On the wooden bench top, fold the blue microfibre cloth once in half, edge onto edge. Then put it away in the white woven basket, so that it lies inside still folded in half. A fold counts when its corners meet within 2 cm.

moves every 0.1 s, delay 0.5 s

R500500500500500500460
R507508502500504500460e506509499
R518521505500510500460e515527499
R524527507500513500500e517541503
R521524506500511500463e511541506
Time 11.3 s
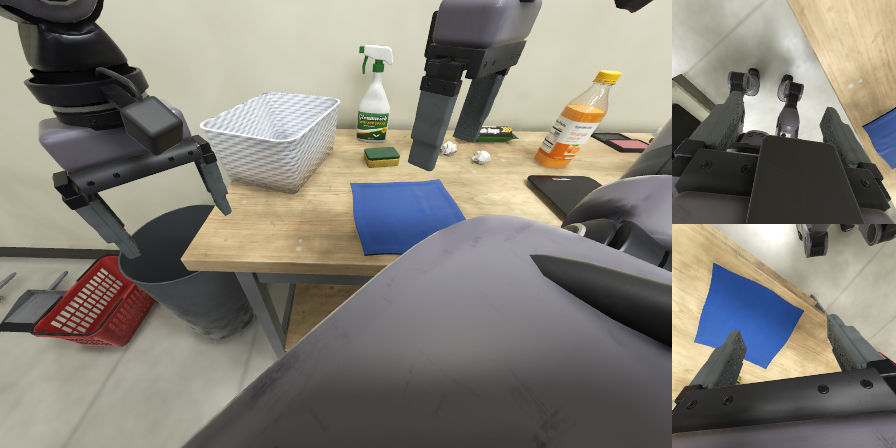C543 R532531316499600500427499432094e600504312 L453550301500600500573500568094e416507241

R516519505501509499500e508530502
R514516504501508498500e511515491
R515517504500508499500e516499474
R521524506500511499500e524488453
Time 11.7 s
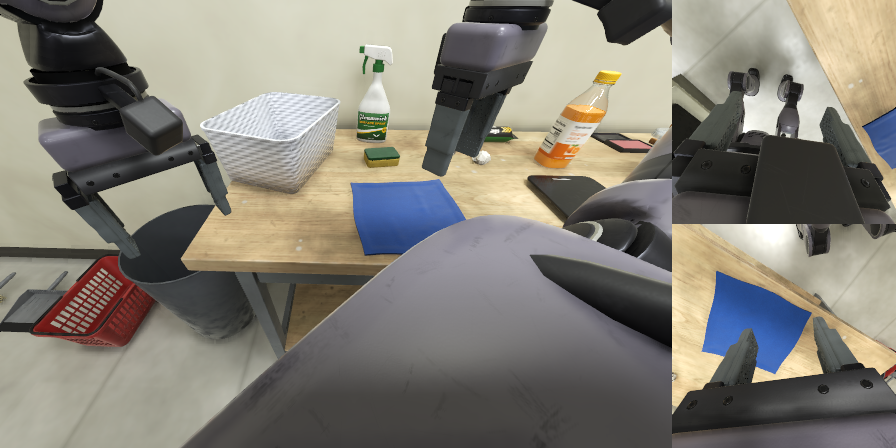C543 R539538318499600500419499441054e604514312 L453550301500600499573500568094e416507241

R529532508500516500500
R533535508500518500500
R534537509500518500500
R533537509500518500500
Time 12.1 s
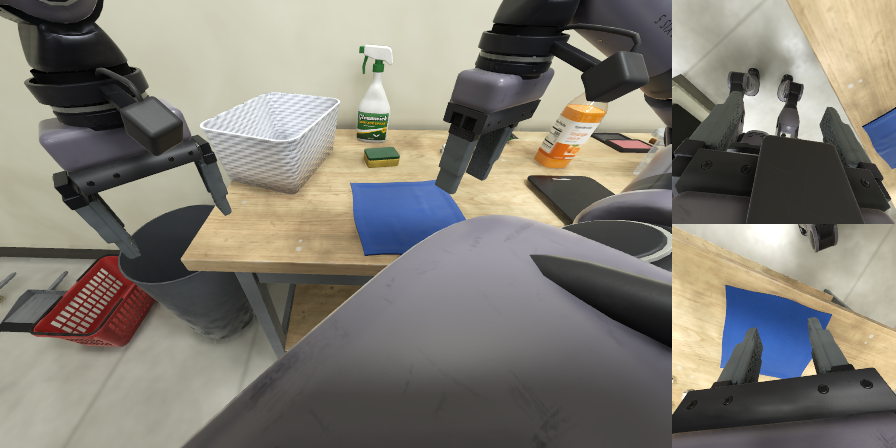C543 R545546320500600500412500452028e610522308 L453550301501600499573500568094e416507241

R532536509500518500500
R522524506500512499500
R509510503500505499500
hold
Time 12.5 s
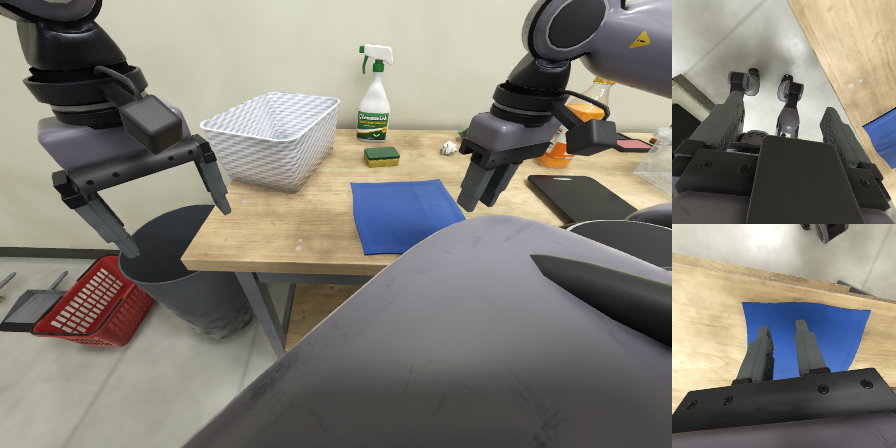C543 R559560324500600500403500476028e618519285 L453550301501600499573500568094e416507241

hold
hold
hold
R500515500
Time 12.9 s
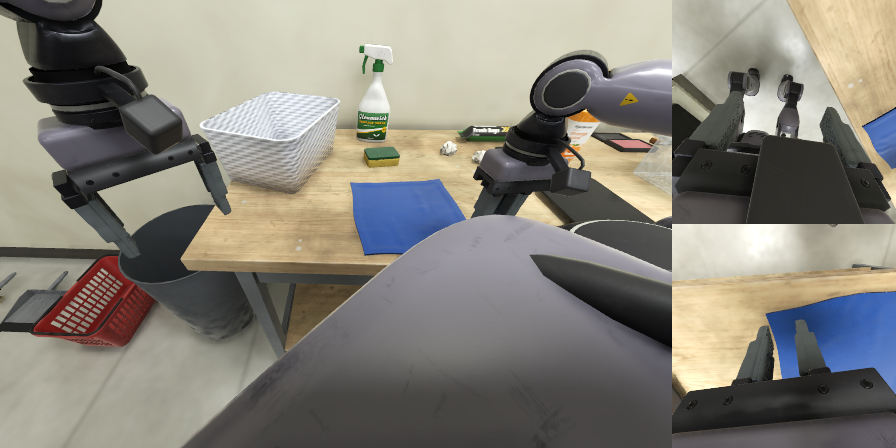C543 R568571327500600500400500494028e619518276 L453550301500600499573500568094e416507241

R501529501
R502531501
R501524501
R500519500
R500514500
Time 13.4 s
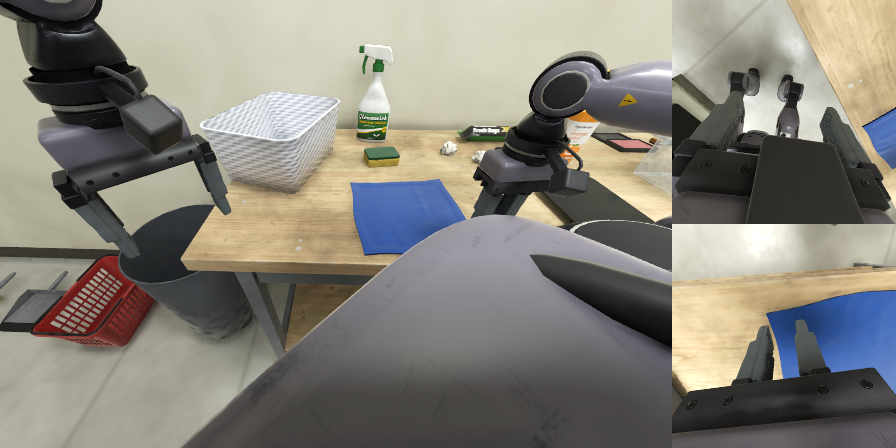C543 R568573327500600500400500494028e619519277 L453550301500600500573500568094e416507241

R500508500
R500504500500500500490
R498504500
R496504500500500500490
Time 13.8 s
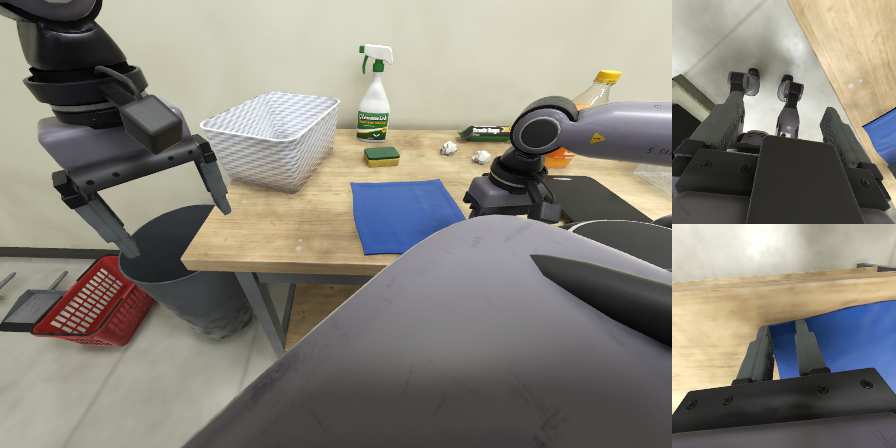C543 R569584327500600500400500494028e619519278 L453550301500600500573500568094e416507241

R495504500
R495504499499500500490
R495504499499500501491
R495504499499500501494
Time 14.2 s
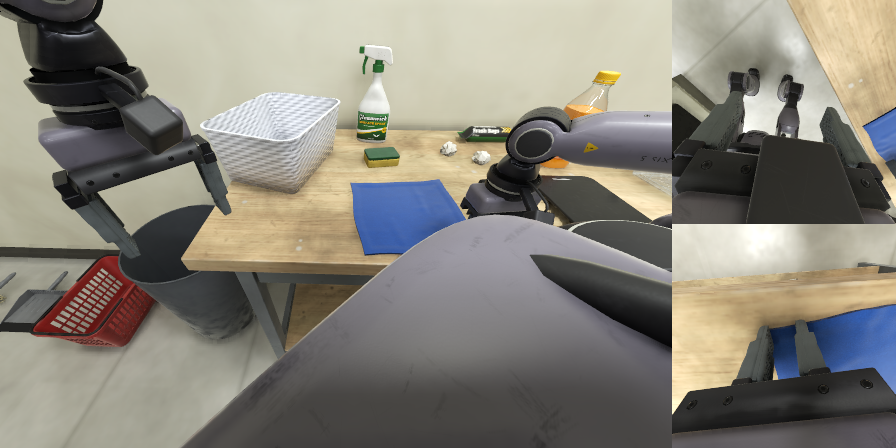C543 R569586327500600500400500494027e619519278 L453550301500600500573500568094e416507241

hold
hold
R498504500
hold
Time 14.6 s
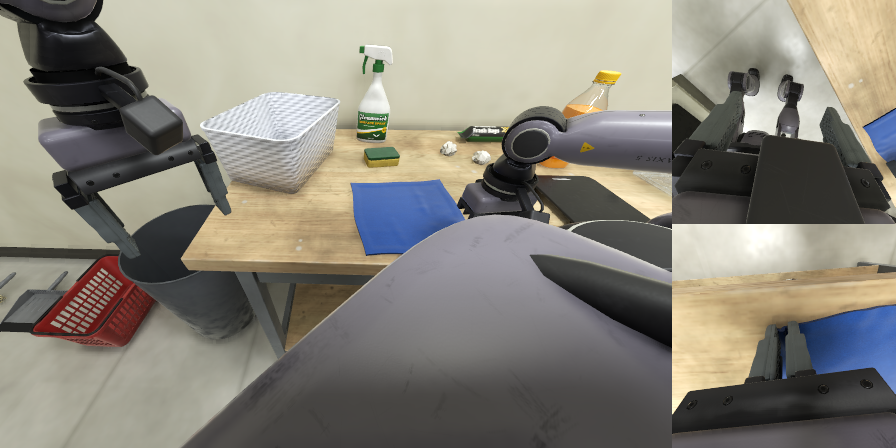C543 R567585327500600501400500494009e619519280 L453550301500600500573500568094e416507241

R498504500499500500490
hold
hold
R488490499
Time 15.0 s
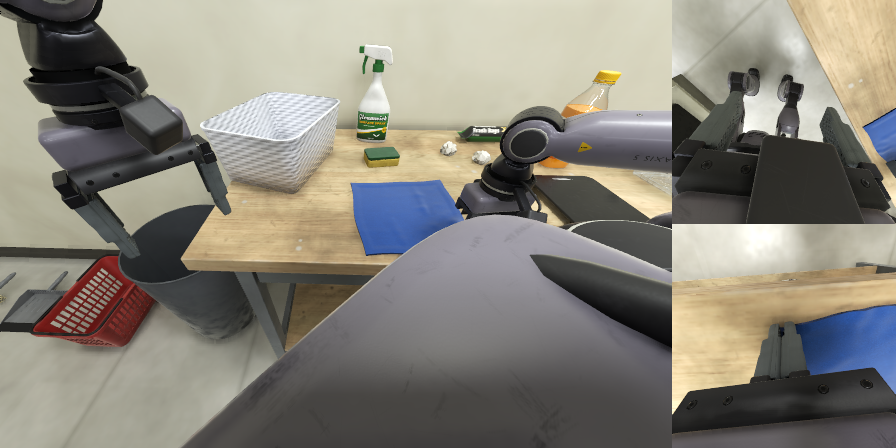C543 R566585327500600501400500494004e619519280 L453550301500600500573500568094e416507241

R477476498e498506519
R470470497501500500500
R468473497
R463480497
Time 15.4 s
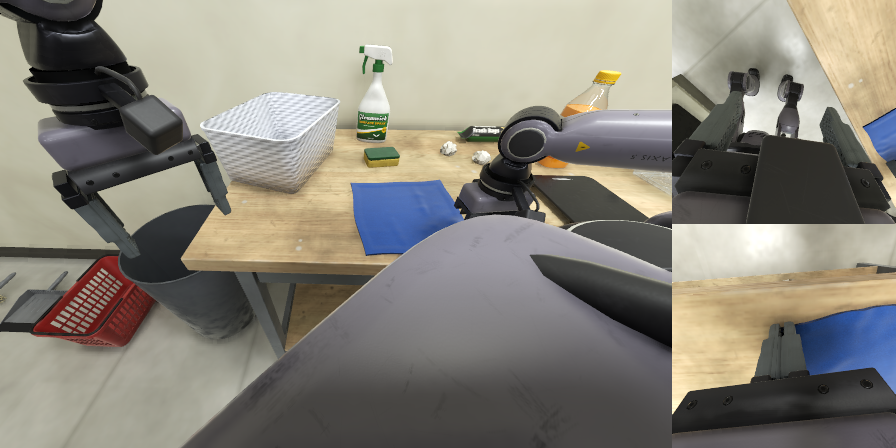C543 R566585327501600500400501494003e619519281 L453550301500600500573500568094e416507241

R460487497
R457495496
R457503496
R459508497
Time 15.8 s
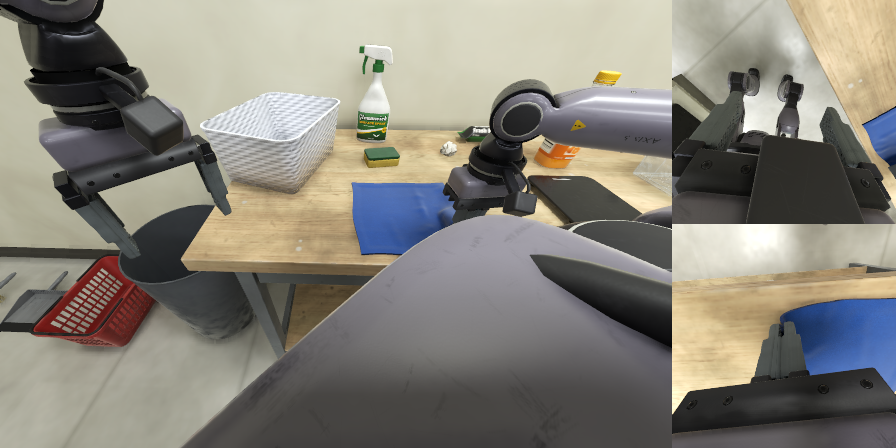C543 R554575326500600501400500494003e617522292 L453550301500600500573500568094e416507241

R462510497501500500500
R466513497
R471514498
R482510498
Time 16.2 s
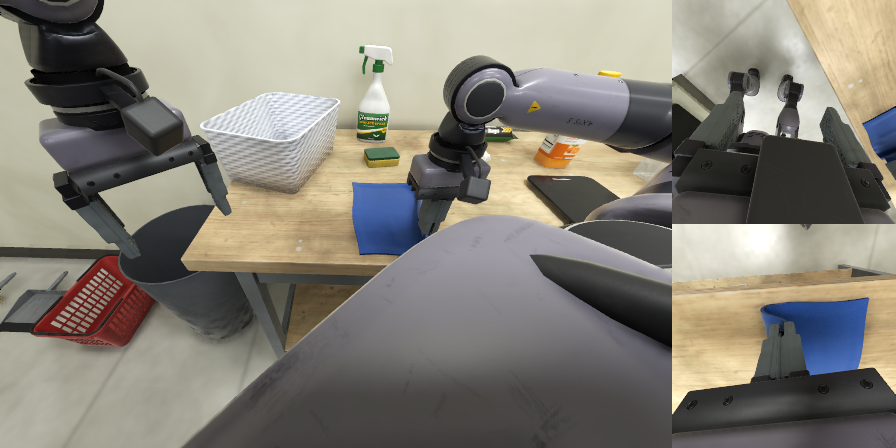C543 R536573325500600500400500494003e606529315 L453550301500600500573500568094e416507241

R494503499
hold
hold
hold
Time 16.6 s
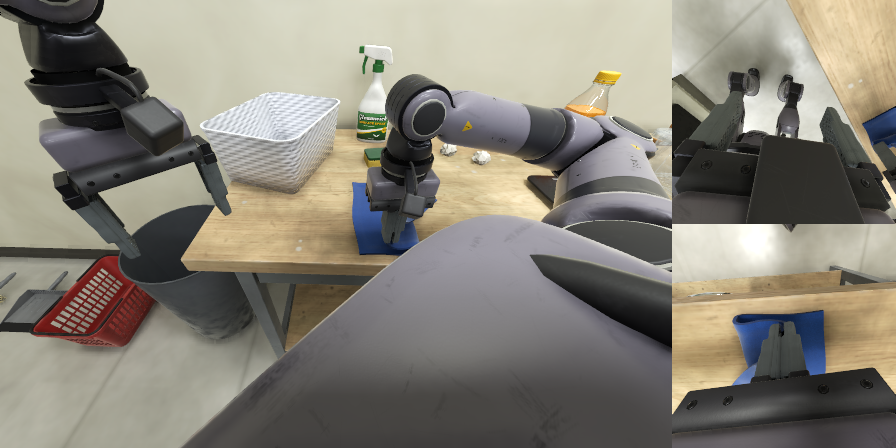C543 R522578324501600500400501494003e590541331 L453550301500600500573500568094e416507241

R498507498
R497512497500500501511
R498510498
hold
hold
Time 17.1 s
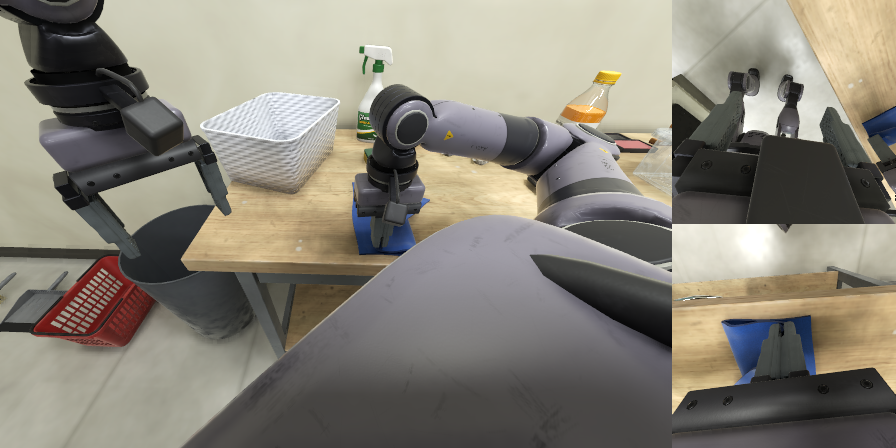C543 R520579323500600500400500494003e589542332 L453550301500600499573500568094e416507241

hold
hold
R498500500500500500513
R486500499
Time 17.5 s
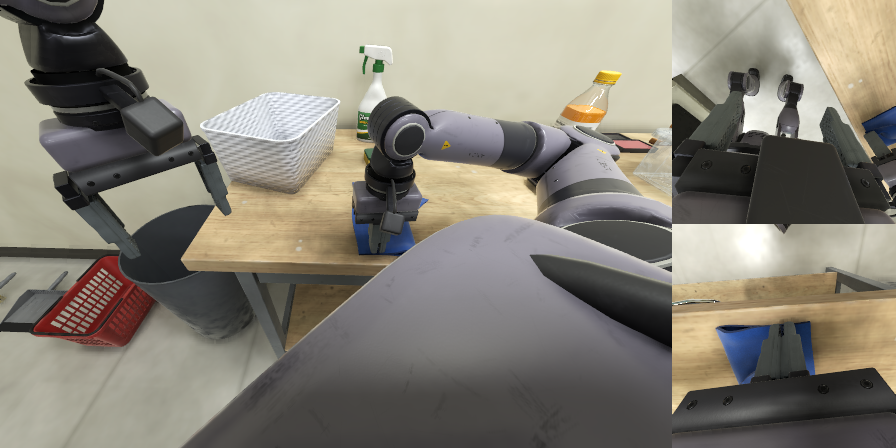C543 R519582323500600500400500494005e589543332 L453550301500600499573500568094e416507241

R476499499
R480485501
R494472505501501499500e485492509
R512474518501506500500e512481496
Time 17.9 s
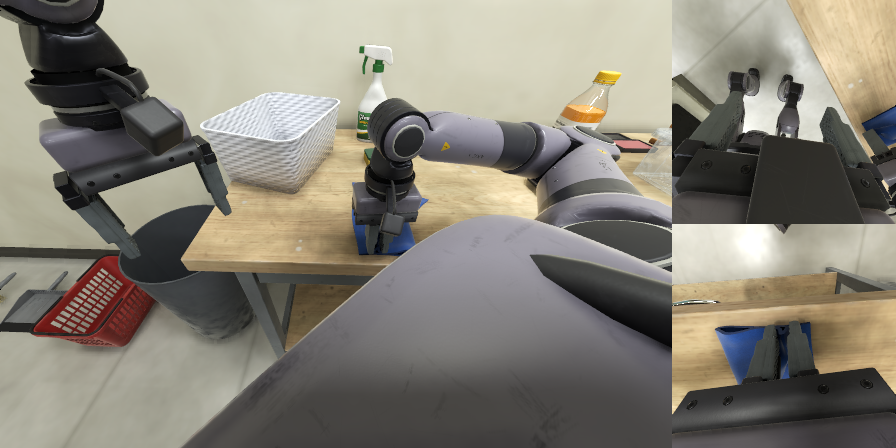C543 R519582323500600500400500494027e588543332 L453550301500600499573500568094e416507241

R527485532500511500500
R534493539499512500500
R535496539499512500500
R535496540500512500500
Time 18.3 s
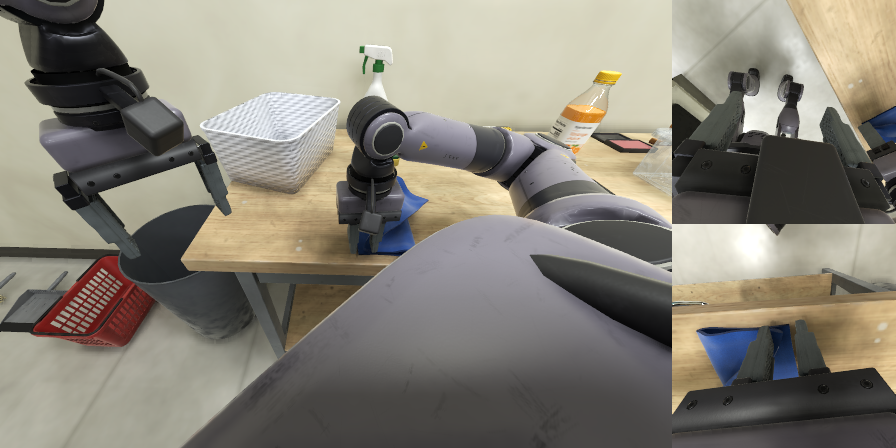C543 R512578323500600500400500494027e578546337 L453550301500600499573500568094e416507241

R536496540500512500500
R534496539500512499500
R534496539500512499500
R534496540501512500500
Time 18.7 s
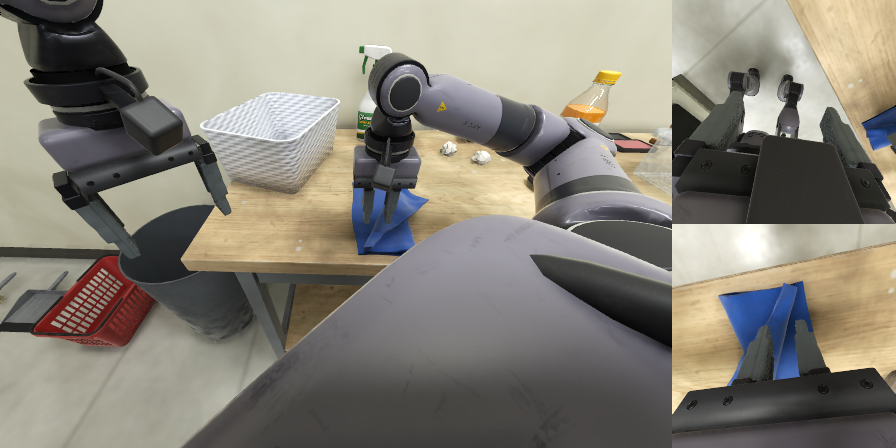C543 R523572336500600499400500508027e593538329 L453550301500600500573500568094e416507241

R533497537501511500500
R520499523500507499500
R507500508
hold
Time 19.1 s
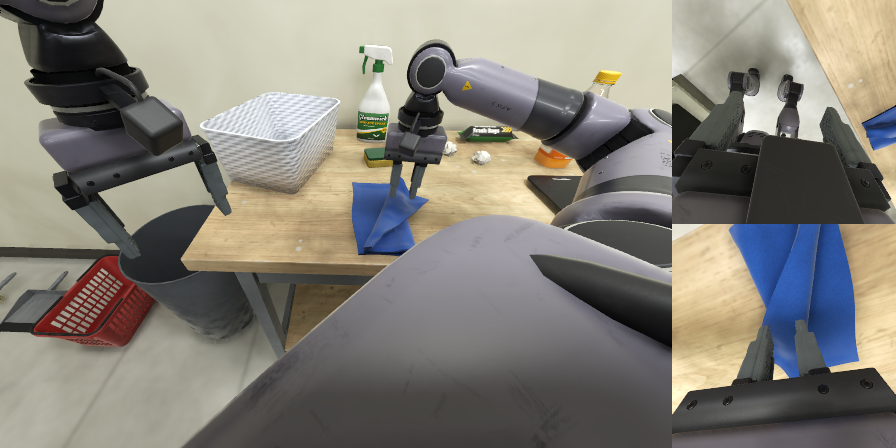C543 R539570353500600499404500526027e601534322 L453550301501600500573500568094e416507241

hold
hold
hold
R499500500
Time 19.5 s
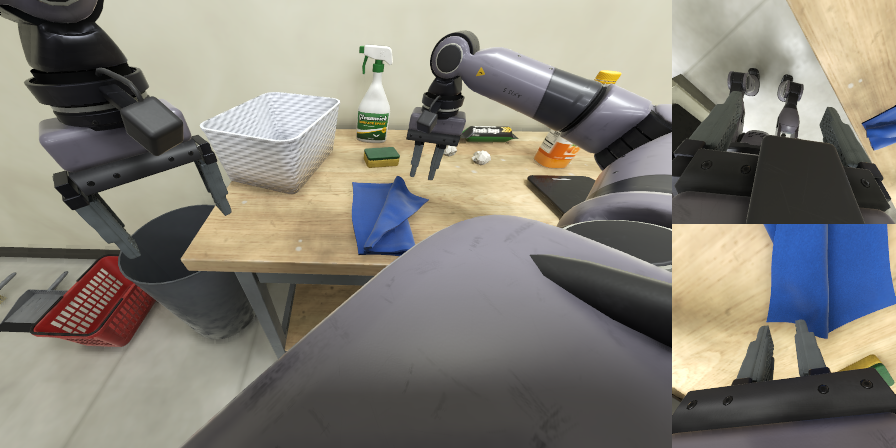C543 R550569365500600499408500539027e602533321 L453550301500600500573500568094e416507241

hold
hold
hold
R501516497
R502533495
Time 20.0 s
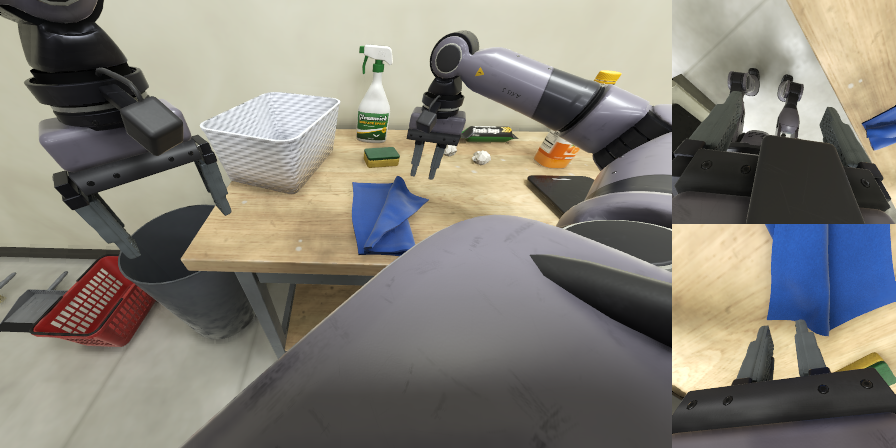C543 R550569365500600500408500539027e602533321 L453550301500600499573500568094e416507241

R503536494
R502530495500500501500
R501522497
R501516499
R500509500
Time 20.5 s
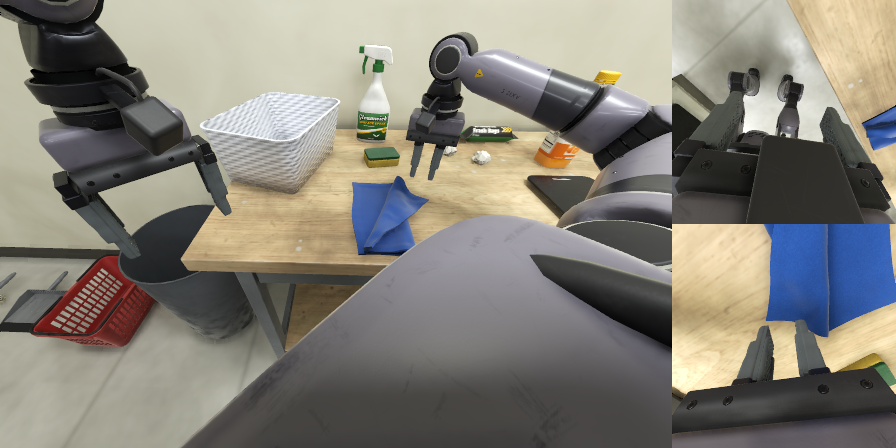C543 R550573365501600500408501539027e603532319 L453550301500600499573500568094e416507241

R500504500500500500490
R498504501
R496504502499500500490
R495504502
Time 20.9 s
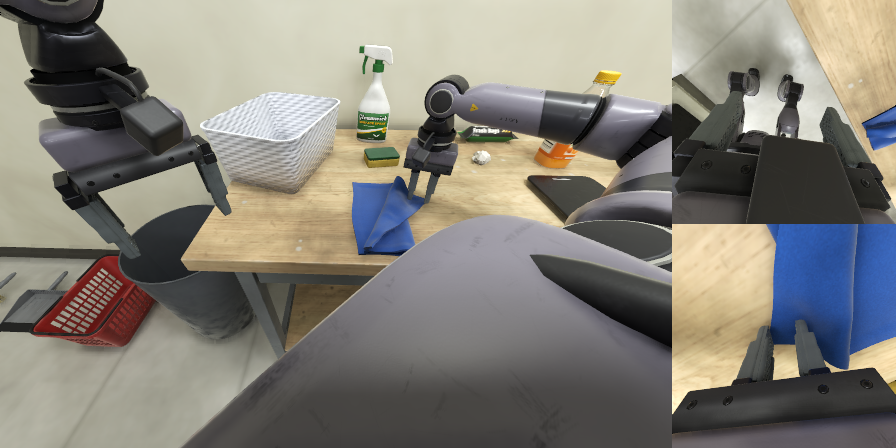C543 R551585363500600500408500539027e605530317 L453550301500600499573500568094e416507241

R496504502500500499491
R495504502500499499491
R495504502500499500495
R496504501499500500495
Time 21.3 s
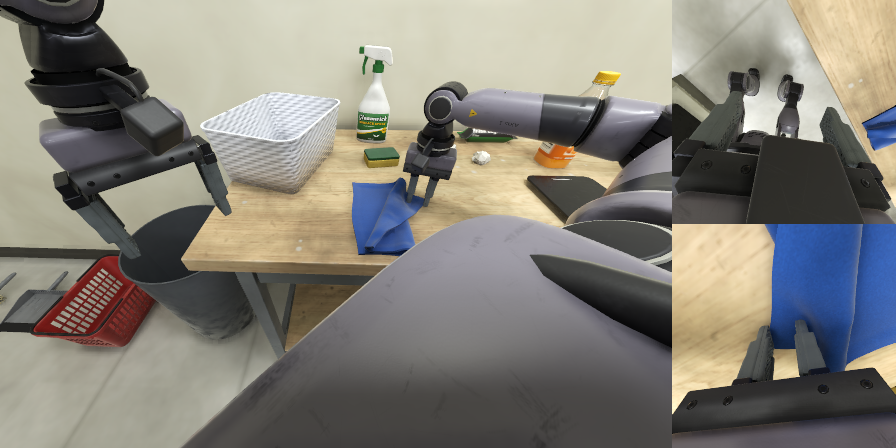C543 R550586363500600500408500539026e605530317 L453550301500600500573500568094e416507241

hold
hold
hold
R489488506
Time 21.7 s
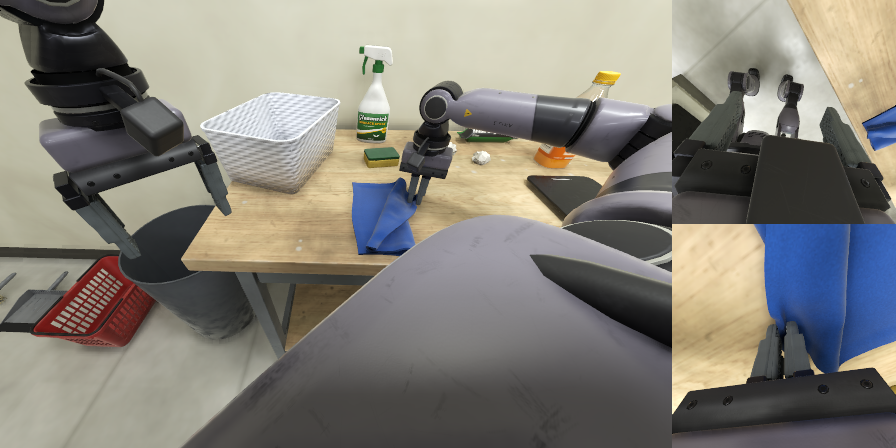C543 R549585364500600501408500538005e603532319 L453550301500600500573500568094e416507241

R477472513500500500500
R468468519501500500500
R465475520501500500490
R461488522
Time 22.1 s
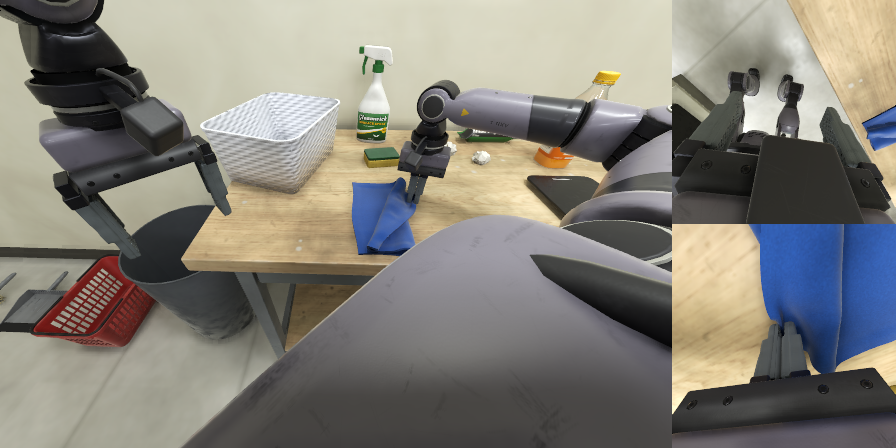C543 R548585364500600500408500539005e603532319 L453550301500600500573500568094e416507241

R460501522e455513526
R462510520
R469513517
R482510510501500500500
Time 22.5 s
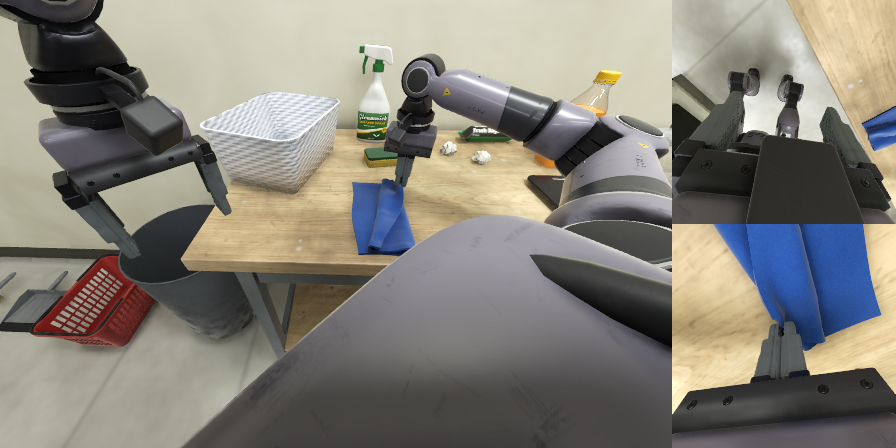C543 R536574371500600500408500538004e591540330 L453550301500600500573500568094e416507241

R494504504
hold
hold
R500500500
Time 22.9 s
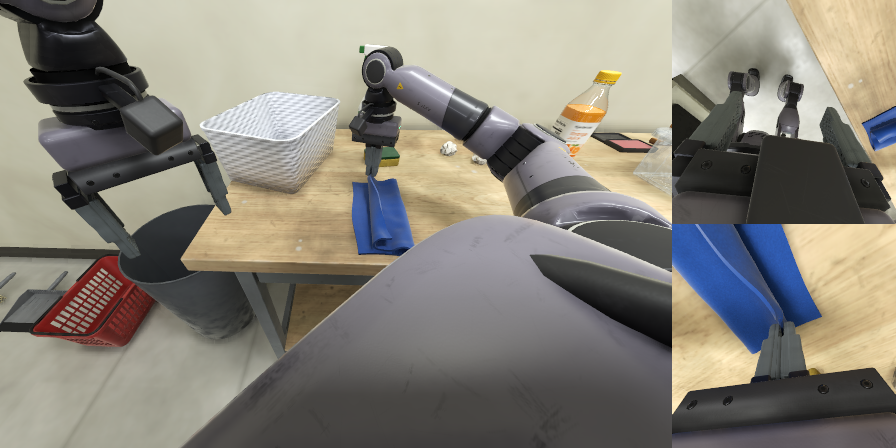C543 R521577379500600499408500538003e574545339 L453550301500600500573500568094e416507241

hold
hold
hold
hold
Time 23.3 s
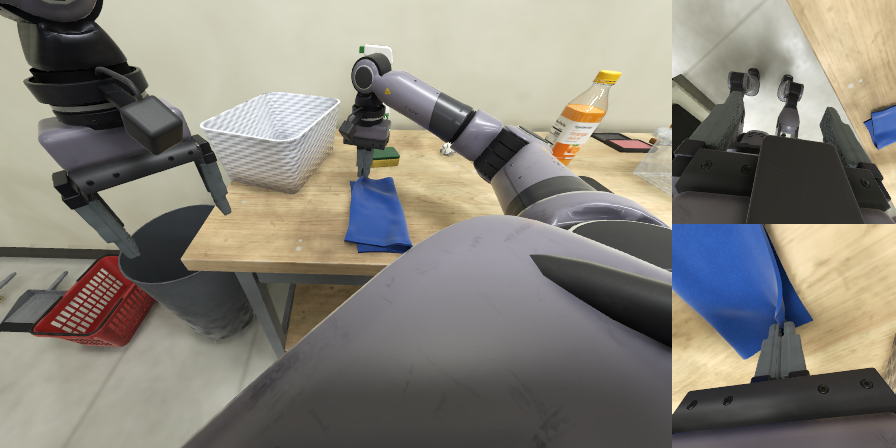C543 R519578381500600500408500539003e573546339 L453550301500600499573500568094e416507241

hold
R501500500
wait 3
R496507500
R493513499500500500524
R495510499
R498503500
hold
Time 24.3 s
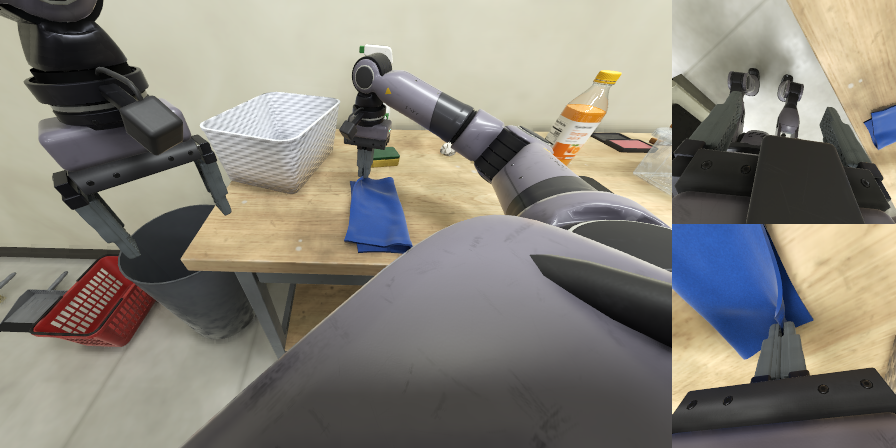C543 R520578381500600500408500538003e573546339 L453550301500600499573500568094e416507241

hold
hold
R499498498500501500500
R493486491500506500500e497493502
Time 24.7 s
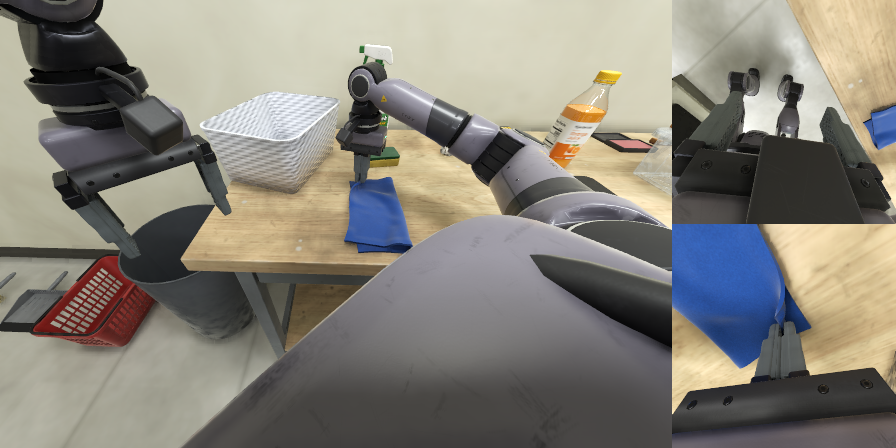C543 R518582380500600500408500539006e572547339 L453550301500600499573500568094e416507241

R487474481501512500500e499485502
R487478466501521500500e505484500
R491489454500530500500e510493497
R493496449500534500500
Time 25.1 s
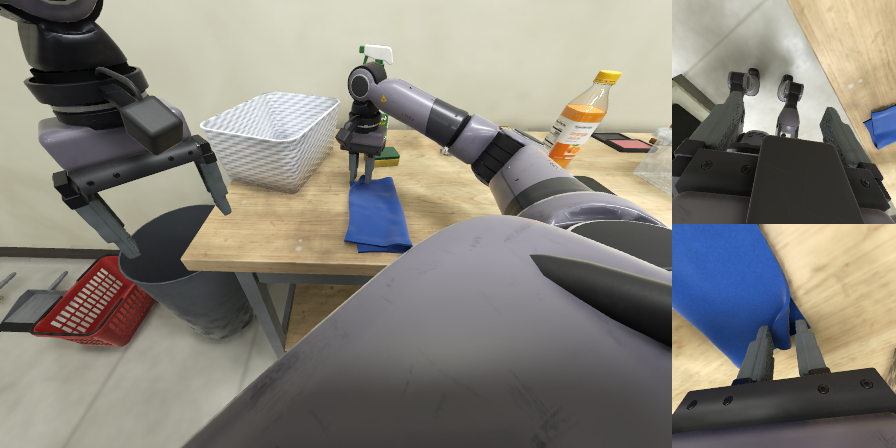C543 R518582380500600500408500539027e572547339 L453550301500600499573500568094e416507241

R493497448500534501500
R493496447500535501500
R493495449500534501500e501494500
R492496449500534501500e496492502
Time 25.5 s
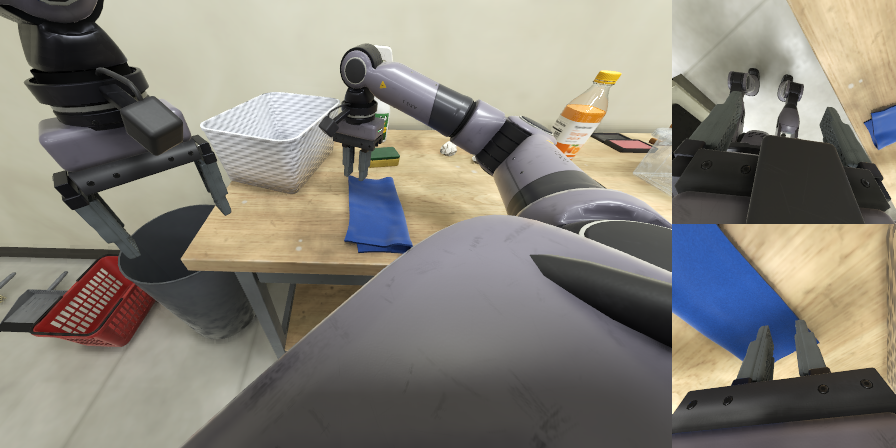C543 R512574367500600500423500564027e574542340 L453550301500600499573500568094e416507241

R492496452500532501500e491496504
R495498469499521500500e492500504
R499499488e497498501
Re500499500
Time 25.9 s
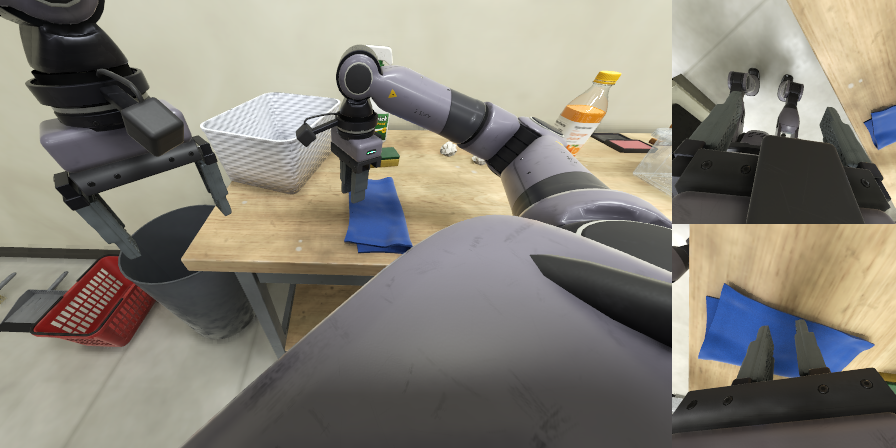C543 R509572345500600501464499593027e575542339 L453550301500600499573500568094e416508241

hold
R499504501500500500494
R498515502
R498528501
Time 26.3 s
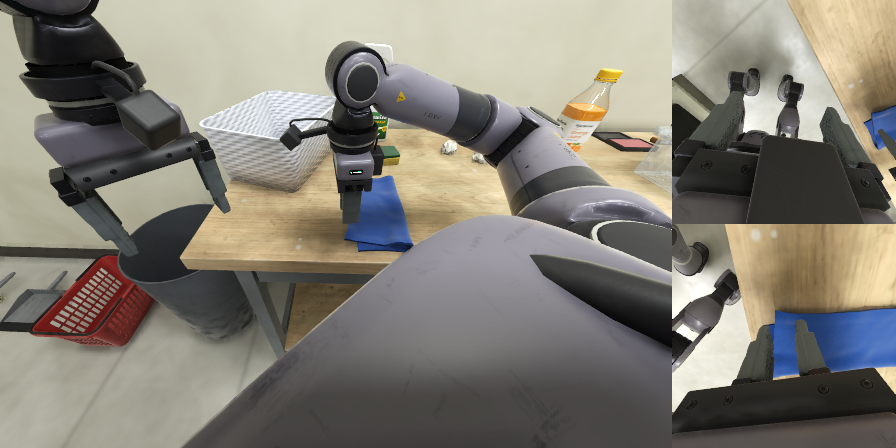C543 R507570331500600500494500600027e573539340 L453549301500600499573500568094e416507241

R498530501
R498525501
R499519501
R500514500
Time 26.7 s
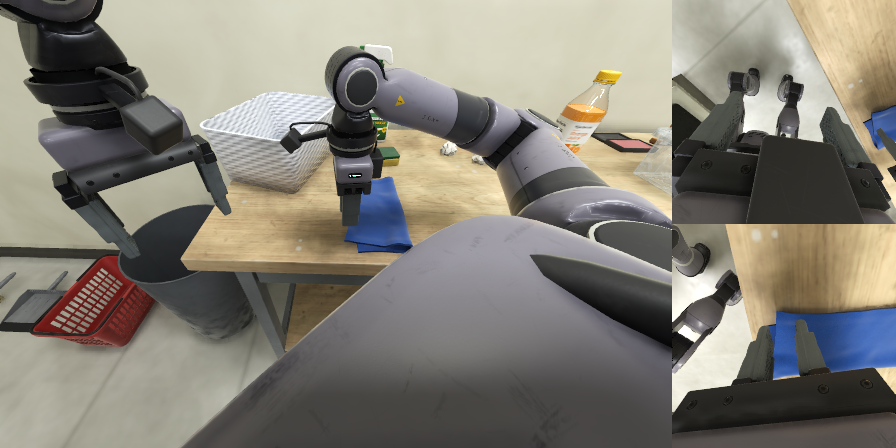C543 R506573332500600500494500600027e573540340 L453550301500600499573500568094e416507241

R500507500
R500503500500500500493
R500501501
R500500503499500500494
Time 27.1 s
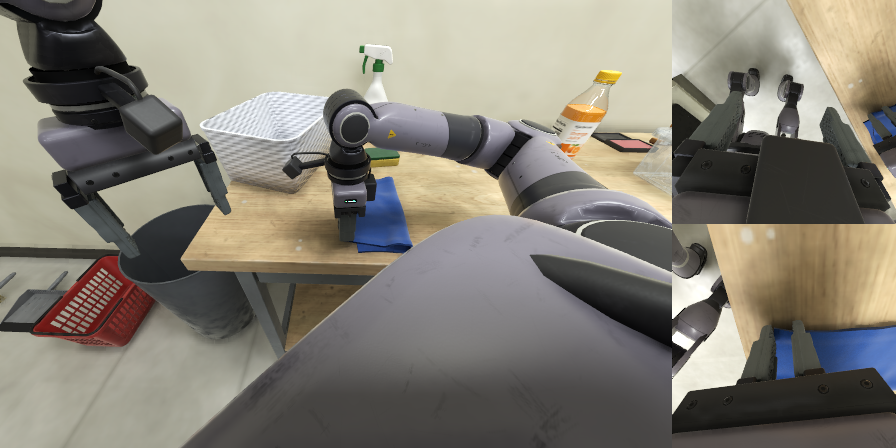C543 R506584332501600500494500600021e575544339 L453550301500600500573500568094e416507241

R499500504
R499501504500500501495
R500501504
R500500504
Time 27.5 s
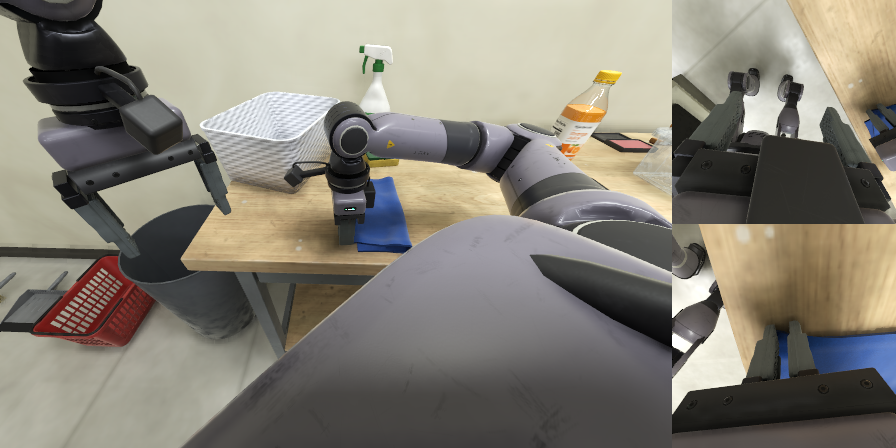C543 R506586332500600500494500600015e575544339 L453550301500600500573500568094e416507241

hold
hold
hold
R500497500
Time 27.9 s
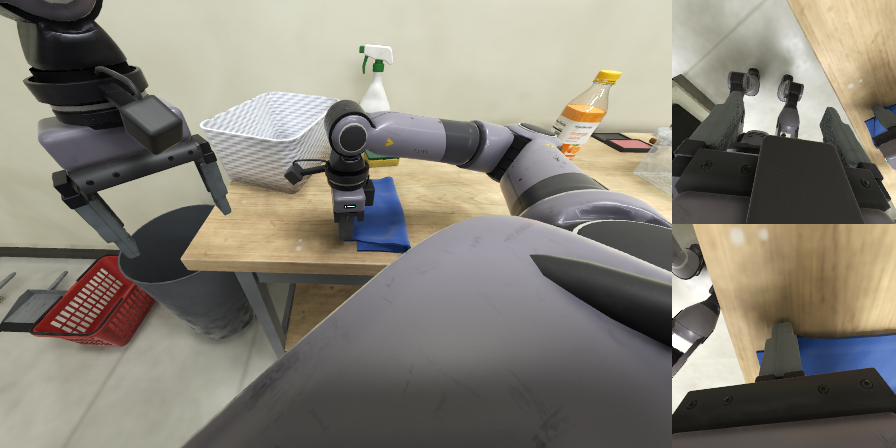C543 R505586334500600500494500600000e575544339 L453550301500600500573500568094e416507241

R499495499
R495495497
R493497495
R495502497
R498506499
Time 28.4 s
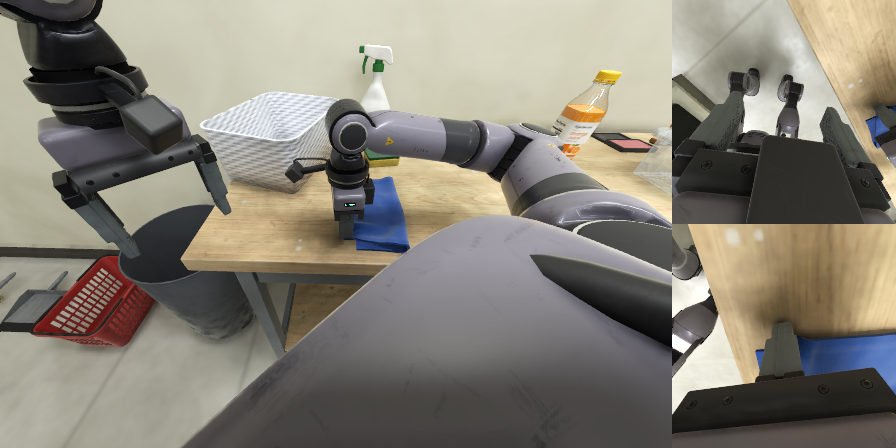C543 R505585334500600500494500600000e575544339 L453550301500600499573500568094e416507241

R500507500
R500505499
R501502493
R502502486
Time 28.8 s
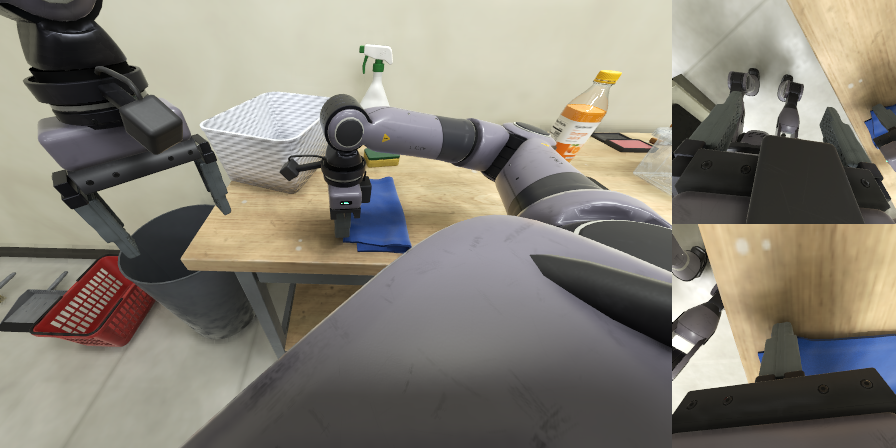C543 R503584333500600500494500600000e573545340 L453550301500600499573500568094e416507241

R503502482
R505501483
R504502489
hold
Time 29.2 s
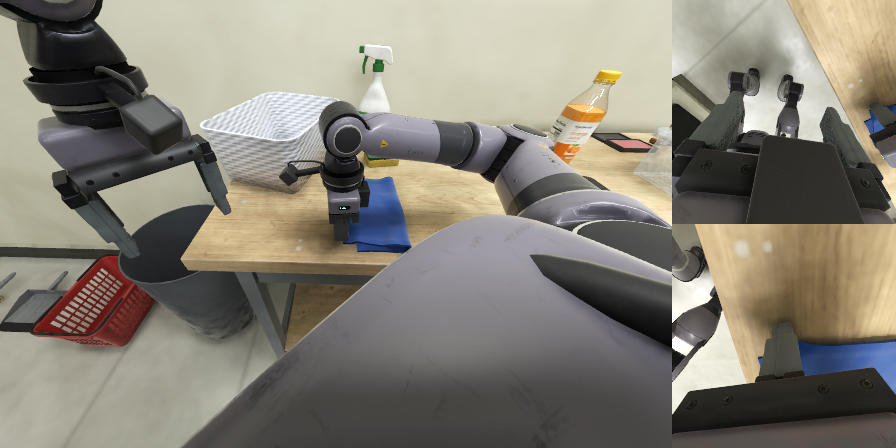C543 R503586332500600500494500600000e573545339 L453550301500600500573500568094e416507241

hold
hold
R501496499
R502491500500500500532
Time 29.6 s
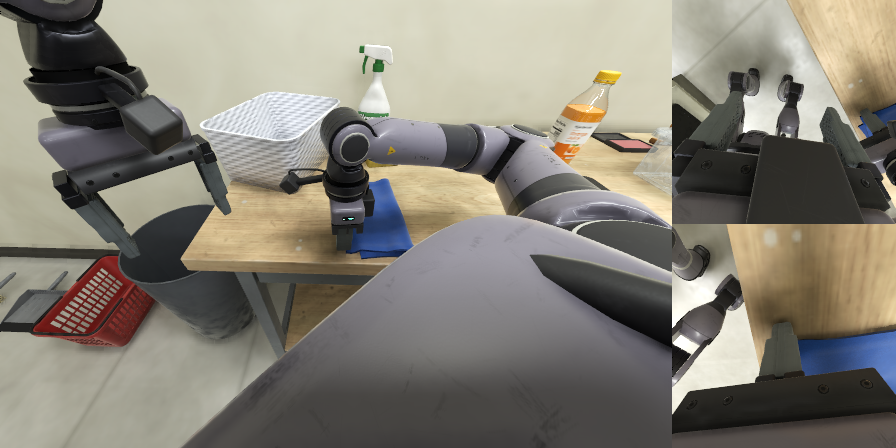C543 R505586326500600500494500600000e573545339 L453550301500600499573500568094e416507241

R504491504
R506495507
R506501506
R504506504
R501508502
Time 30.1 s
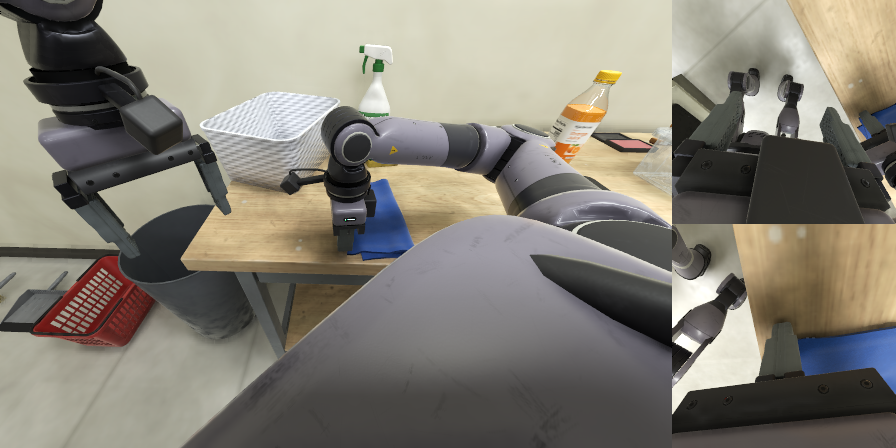C543 R505584326500600500494500600000e573545339 L453550301500600499573500568094e416507241

R500509500
R500506500
R500503500500500500492
R500503501
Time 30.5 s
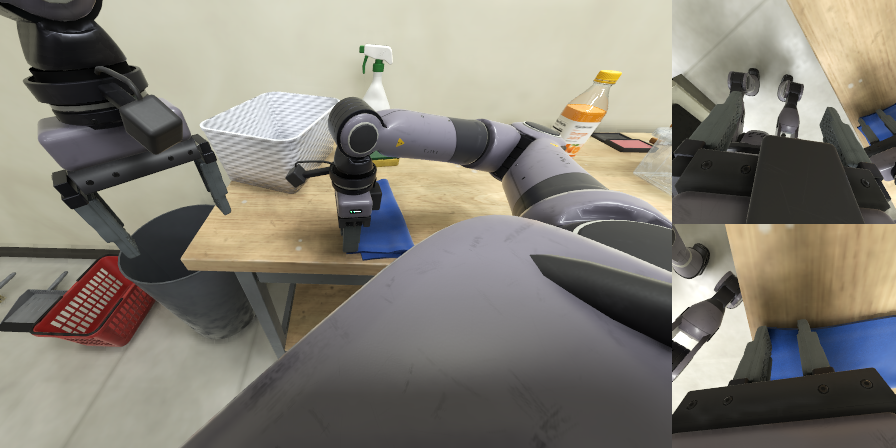C543 R507584328500600500494500600032e576544338 L453550301500600499573500568094e416507241

R500503503499500500490
R499503505
R499503504499500500490
R500503504500500500490
R500503504500500500494
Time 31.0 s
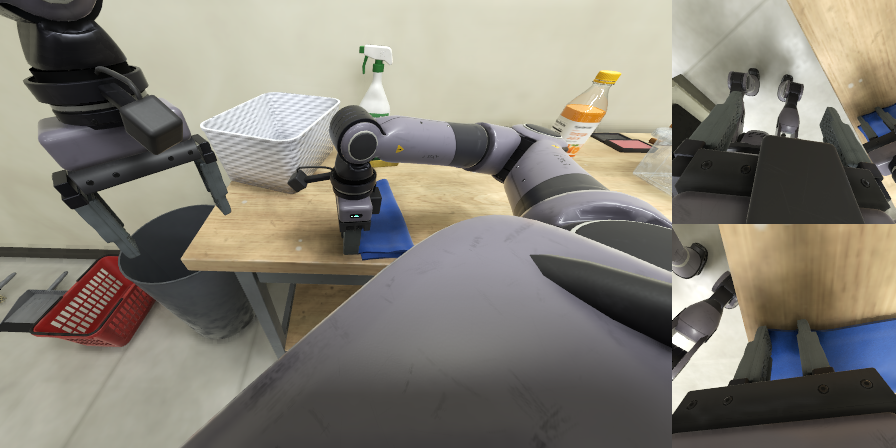C543 R507586328500600501494499600032e577544338 L453550301500600500573500568094e416507241

R500503505500500500494
R499503505
hold
R500503502
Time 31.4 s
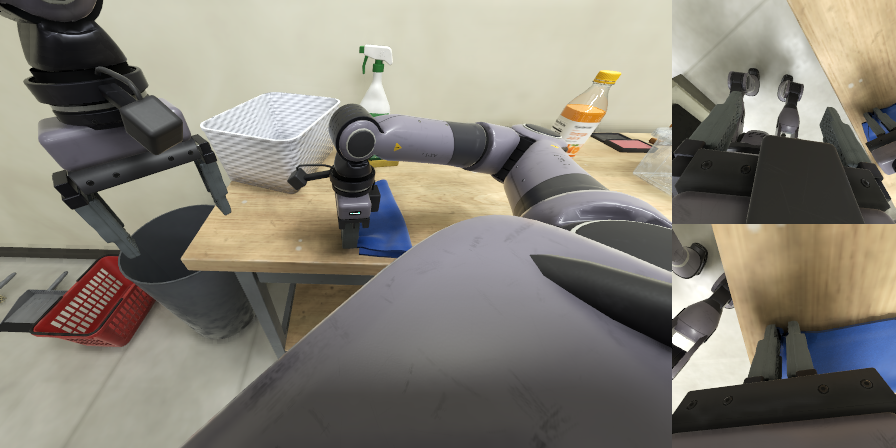C543 R507586330500600500494500600012e577544338 L453550301500600500573500568094e416507241

R500503501500500500490
hold
hold
R505492501
